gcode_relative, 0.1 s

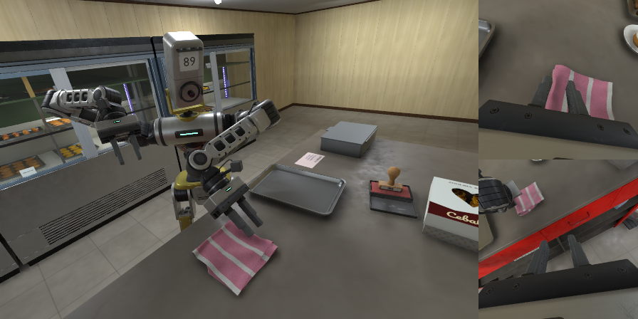R 435 -119 190, 62 33 -71, 47 -88 0, 36. L 616 201 50, 50 58 -65, 75 -66 0, 30. Camera 1039 165 445, -90 4 -44, 8 99 -8

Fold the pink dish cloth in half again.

T2 G91 G1 X1.0 Y2.2 Z-6.8
